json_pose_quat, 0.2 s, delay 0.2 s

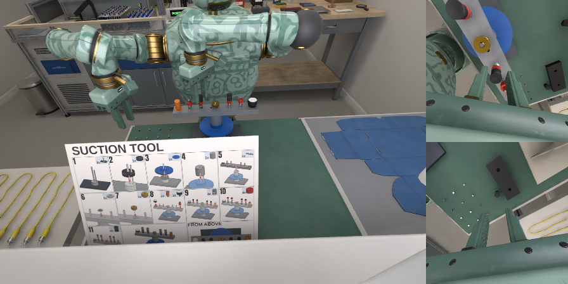R 500 -273 210, -1 -1 -100, 94 -34 0, 30. L 377 -56 204, 0 0 -100, 77 -64 0, 31. Base. Camera 986 -5 577, -72 -2 -70, 2 100 -5
{"right": {"position": [0.500, -0.273, 0.210], "rotation": [0.003, 0.819, 0.573, -0.008], "gripper": 0.030}, "left": {"position": [0.377, -0.056, 0.204], "rotation": [0.000, 0.905, 0.426, 0.001], "gripper": 0.031}, "base": [0.000, 0.000, 0.000]}

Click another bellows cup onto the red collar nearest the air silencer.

{"right": {"position": [0.494, -0.282, 0.148], "rotation": [0.004, 0.936, 0.352, -0.006], "gripper": 0.047}, "left": {"position": [0.383, -0.017, 0.239]}}
